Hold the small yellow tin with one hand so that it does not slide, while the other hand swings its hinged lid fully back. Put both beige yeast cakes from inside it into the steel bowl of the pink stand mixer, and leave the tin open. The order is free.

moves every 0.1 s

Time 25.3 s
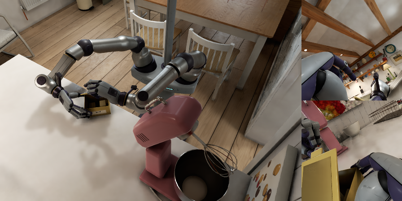C551 R421713418589543516517500401106t516486635i529617637m505605638r483606634 L430682416415545526547588499024t516481637i525418639m505464599r489469588

L495481528
L494486531
L494490532
L495493528
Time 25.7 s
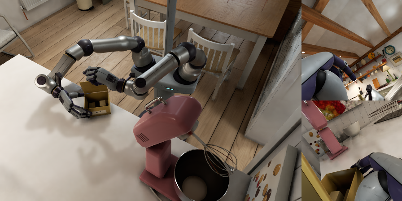C551 R421713418589543516517500401106t516486635i529617637m505605638r483606634 L428676428415545526547588499024t516481637i525418639m506464599r489469588

L496497522
L497500518
L498501514
L498503512
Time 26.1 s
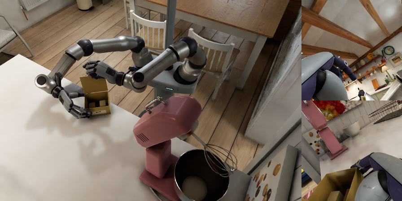C551 R421713418589543516517500401106t516485635i529617637m506605638r483606634 L426675437415545526547588499024t516481637i525418639m506464599r489469588

L498503511
hold
L500500500
L501498492500500499500
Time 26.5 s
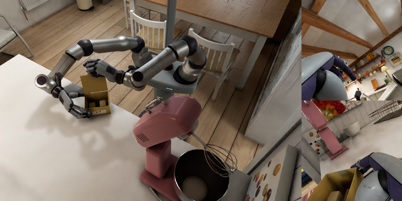C551 R421713418589543516517500402106t516485635i529617637m506605638r483606634 L426676440415545526547588499023t516480637i525418639m505464599r489469588

L502496484499499496500
L502497483498498491500
L502499485498496487500
L502501486498494486500
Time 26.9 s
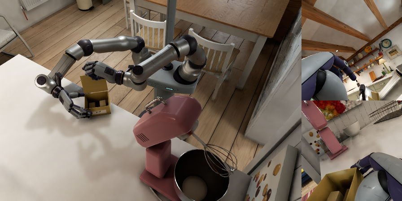C551 R421713418589543516517500402106t516485635i529617637m506605638r483606634 L426675434419554524555583498023t516480637i525418639m506464599r489469588

L502502486498493486500
L502504487498492486500
L502504488499491486500
L502505490499492487500
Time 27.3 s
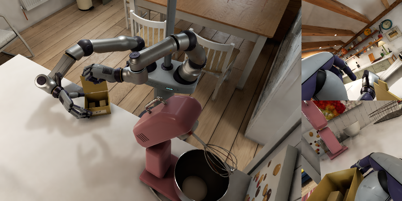C551 R421713418589543516517500402106t516485635i529616637m506605638r483606634 L428677428430570515571570503023t516480637i525418639m506464599r489469588

L502506492499492488500
L502509492499492489500
L501510492499492489500
L501512490499493489500
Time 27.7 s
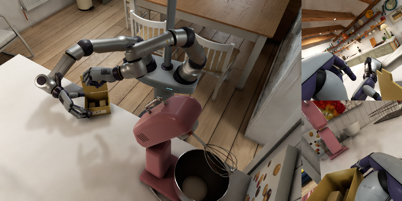C551 R421713418589543516517500402106t516485635i529616637m505605638r483606634 L429682423444583505583555513023t516480637i525418639m505464599r489469588

L500512490500493489500
L501514490500493488500
L502515491499493488500
L502517489499492488500
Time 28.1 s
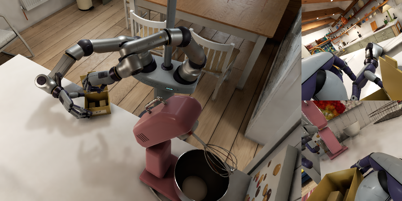C551 R421713418589543516517500402106t516485635i529616637m506605638r483606634 L431688418459591500589540522023t516480637i525418639m506464599r489469588

L500519488499492488500
Rt502511503m500495500r500499500 L500519489499492488500
L502518490499492488500
L502513492498494491500
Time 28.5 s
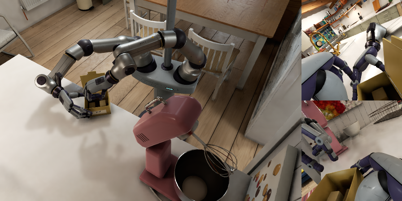C551 R421713418589543516517500402106t517485635i529616637m506604638r483605634 L432696413476597496592524532023t516480637i525418639m506464599r489469588

L500510495498496494500
L500505498499497497500
hold
hold
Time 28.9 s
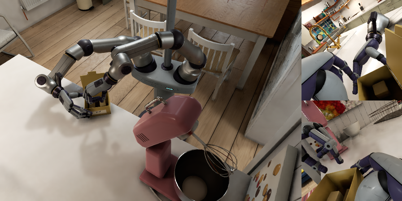C551 R421713418589543516517500402106t517485635i529616637m505604638r483605634 L432699412482598493591519536023t516480637i525418639m506464599r489469588

hold
L500497510500504498500t500493500i499507500
L500496520501508495500
L501500525501511495500i499507500
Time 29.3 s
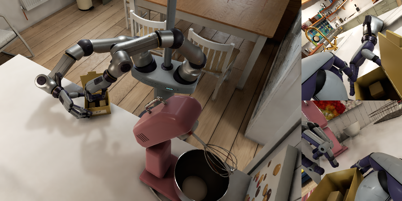C551 R421713418589543516517500402106t517485635i529616637m506604638r483605634 L432698416485599494594516531016t517476637i525423639m505464599r489469588

L503507524502513496500t500495500i499507500
L503514518502509497500t500495500i499507500
L501520510501505498500i499507500
L500523504t500495500i499507500
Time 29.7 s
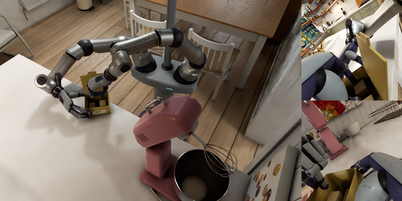C551 R421713418589543516517500402106t517485635i529616637m505604638r483605634 L434703424489599498598511518007t517470637i524431639m505464599r489469588

L500523501t500495500i499507500
L500520500t500495500i500506500
L500517499t500495500i500504499
L500510499t500495499
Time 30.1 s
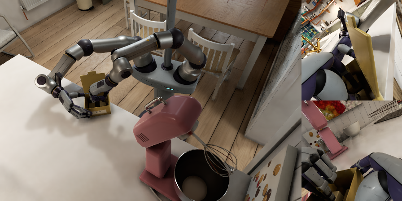C551 R421713418589543516517500402106t517485635i529616637m506604638r483605634 L434711424489599498598511517000t517465637i523438639m505464599r489469588

Lt500494500
Lt500498499i500502499
Lt500495498i500506498m500501497r500501497
Lt499499499i500499500m500501500r500500499
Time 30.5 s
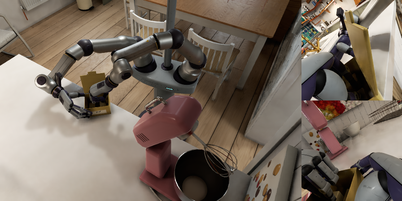C551 R421713418589543516517500402106t517485635i529616637m505604638r483605634 L434713424489599498598511517000t517462637i523440637m506463599r489469588

L500501500t500495499i500502499m500501499
Lt500492498i500505498m500502495r500501496
L499502500t500488497i499509497r500501495
Lm500502495r500501495
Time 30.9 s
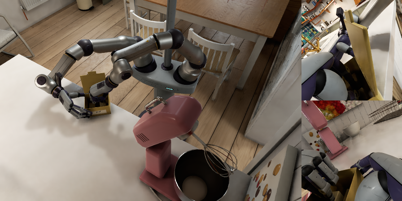C551 R421713418589543516517500402106t517485635i529616637m506604638r483605634 L433714424489599498598511517000t518457635i523445636m506464596r489470584

L496502502m500502495r500501495
Rt500511503i499492502r500499500 L492502503t499502501i501494502m500500503r500499506
L489502504t499501501i500498501m500500503r500499506
L489502505t499502501i501495501r500499507
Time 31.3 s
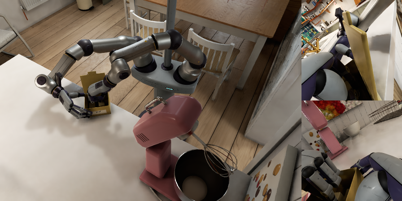C551 R421714418589543516517500402106t517485635i528613638m506604638r483605634 L430714425489599498598511517000t518458636i523442637m506464597r489470586

Ri499496501m500495500r500498500 L490502505i500498501r500499502
L490502505t498500501
hold
hold
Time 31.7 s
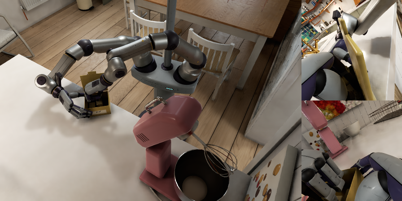C551 R421714418589543516517500402106t516485635i528612638m506604638r483605634 L427713427489599498598511517000t517460637i523440638m505464597r489469588

Lm500500501
L499503500t498499499
Lt498498499
hold
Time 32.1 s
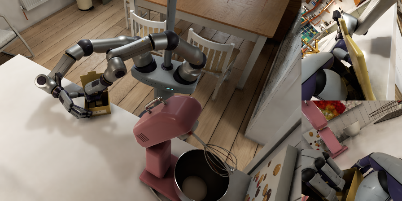C551 R421714418589543516517500402106t516485635i528612638m506604638r483605634 L427713427489599498598511517000t517459637i523440638m505464598r489469588

Ri500498501 Lt497500499i500498500
L500499500501500499500t498507499i501492500
L501497500t497515499i501487500
L502496500500500498500t498519499i501483500
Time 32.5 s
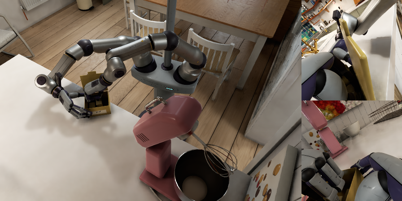C551 R421713418589543516517500402106t516486635i529616637m505604638r483605634 L427713427490600499598510517000t516465636i524433638m505464598r489469588

Ri499493502 L504497500500500497500t500514500i501487500
L505499500501500496500
L505499500501500497500t501502501
L504500501500500498500
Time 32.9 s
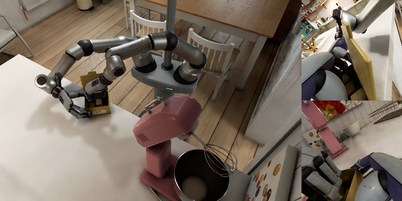C551 R421714418589543516517500402106t516485635i528614637m506604638r483605634 L429712427495600500598505518020t516479636i525420638m505464598r489469588

Ri499497501 L503500501500500498500
L500504501
L499508500
L500510500
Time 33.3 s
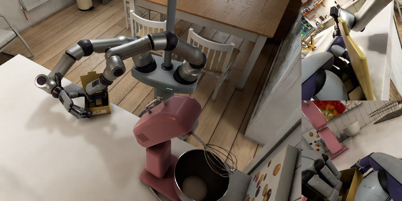C551 R421714418589543516517500402106t516486635i528615637m505604638r483605634 L430714427497600500598503518020t516478637i525420638m506464598r489469588

L501510500
L501509500
L501507500
L500504500
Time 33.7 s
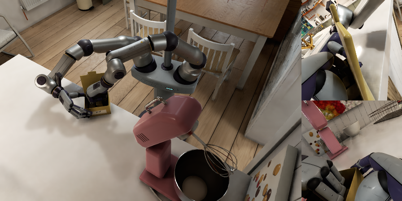C551 R421714418589543516517500402106t516486635i528615637m506604638r483605634 L430718427497600500598503518020t516478637i525420638m505464598r489469588

hold
hold
hold
Lt500494500i499506500
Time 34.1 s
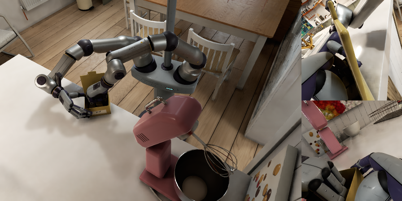C551 R421714418589543516517500402106t516486635i528615637m505604638r483605634 L430718427497600500598503518020t516478637i525420638m505464598r489469588

hold
Lt500494500i499506500
Lt500495500i499506500
Lt500499500i499503500
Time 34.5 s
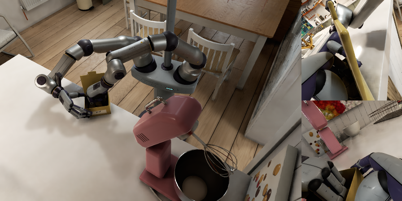C551 R421714418589543516517500402106t516486635i528615637m506604638r483605634 L430718427497600500598503518012t516473637i524426639m505464598r489469588

Lt501496499i500505499m500500499
Lt501492498i499508497m500502496r500501496
Lt501488497i499511496m500502495r500502495
Li499510497m500502495r500501495
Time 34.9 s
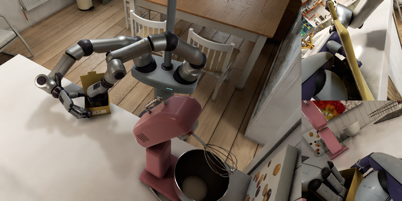C551 R421714418589543516517500402106t516486635i528615637m506604638r483605634 L430718427497600500598503518009t516472637i524428638m506465595r489470585

Lt502488497i499511497m500502495r500501495
Lm500502495r500501495
Lt503489498m500502495r500501495
Lm500501495r500501495
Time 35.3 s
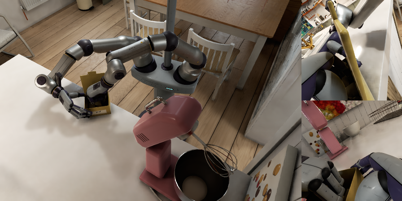C551 R421714418589543516517500402106t516486635i528615637m505604638r483605634 L430718427497600500598503518007t515471636i524428638m505468589r489471579

Lm500501495r500501495
Lm500501495r500501495
Lm500501495r500500495
hold
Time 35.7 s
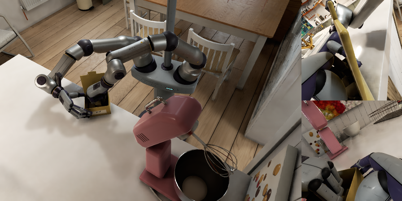C551 R421714418589543516517500402106t516486635i528615637m505604638r483605634 L430718427497600500598503518007t515471637i524428638m505469584r489472574

L500493500m500500497
L500479500
L500469500m500499497r500500499
L500466500
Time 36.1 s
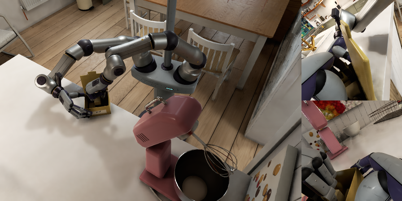C551 R421713418589543516517500402106t516486635i528615637m506604638r483605634 L430710427496600500598504518007t515471637i524428638m505469580r489472571

L503467498501499500500
L509469494502495501500
L519473487503491503500
L530477480503487504500
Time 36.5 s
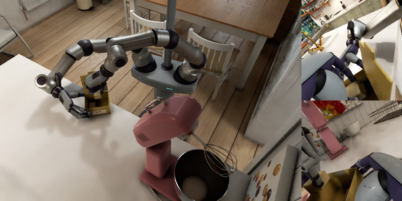C551 R421714418589543516517500402106t517486635i528615637m506605638r483605634 L434697425494600502597505525007t515471637i524428638m505468578r489472570

L539480474504484505500
L542480473504483506500
L542478473504483506500
L541476475503484507500t504489498
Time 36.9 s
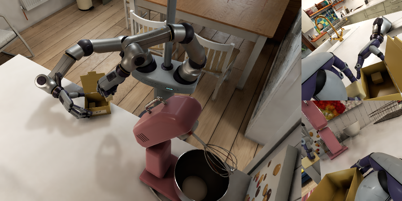C551 R421714418589543516517500402106t517486635i528615637m506605638r483605634 L451687413485599506587511548007t515471637i524428638m506468578r489472570

L542477475503484507500
L543478476503484507500
L544478475502483508500
L545477475502483508500
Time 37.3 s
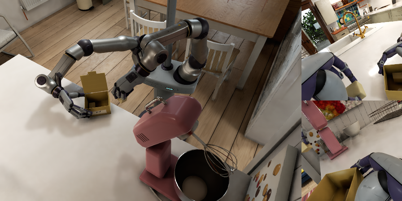C551 R421713418589543516517500402106t517486635i528615637m505604638r483605634 L469677402471596504570518569007t516471637i524428638m505468578r489472570

L543479476502484507500
L542480477502484507500
L542482478502484508500
L543484477502484508500
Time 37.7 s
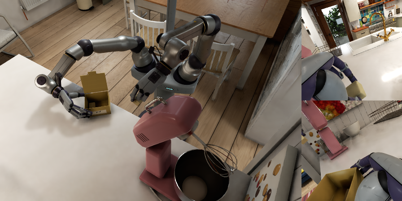C551 R421713418589543516517500402106t517486635i528615637m506604638r483605634 L487668391459591499548522585007t516471637i524428638m505468578r489472570

L542486477502484507500
L543486475503483507500
L542489475503484506500
L540492474503484506500
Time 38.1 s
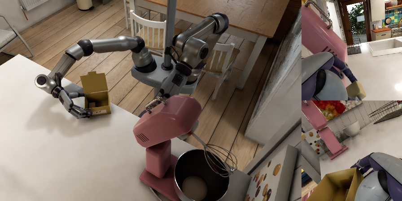C551 R421714418589543516517500402106t517486635i528615637m506604638r483605634 L503663381451587493527522594007t516471637i524428638m506468578r489472570

L539493473503483507500
Ri500497501r500497501 L538495473504483506500
L537497472504483506500
L534499470504483506500
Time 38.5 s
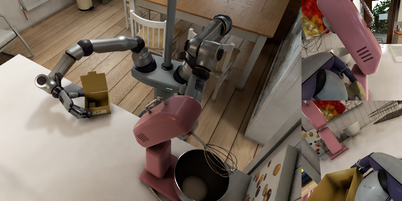C551 R421714418589543516517500402106t517486635i528615637m506605638r483605634 L522659367445582484497517598007t516471637i524428638m505468578r489472570

Rr500499500 L532500468504483506500
L533501466504483506500
L532503467504484506500
L532506468503484507500
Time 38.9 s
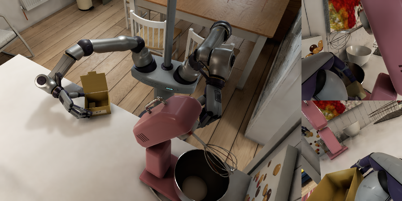C551 R421714418589543516517500402106t517486635i528616637m505605638r483605634 L536660352442578475471509595007t516471637i524428638m506468578r489472570

L530510466503483507500
L528514462503483507500
L520519461502486504500
L511523464500492499500
